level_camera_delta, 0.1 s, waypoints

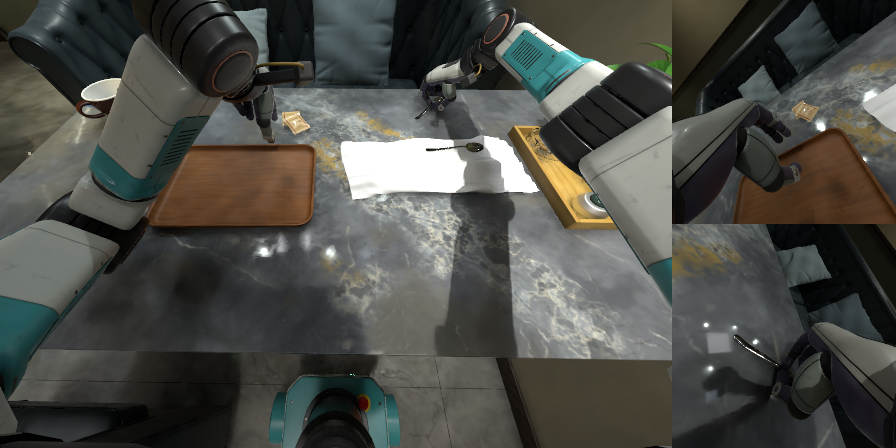R 277 373 631, 10 99 10, -67 0 74, 0, tips 18 38 104, 20 54 102, 7 33 73, -8 29 67, -17 31 59. L -124 257 378, -2 99 14, 15 14 -98, 40, tips 15 -20 122, 24 -75 123, 6 -75 123, -9 -31 78, -18 -33 71. Camera 373, 0 85 53, 100 0 0

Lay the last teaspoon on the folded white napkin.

R501502500499500501500t501502498i501496498m500500500r500500499l500500501 L501500499499500500501t500500500i500500500m500500500r500500500l501500501
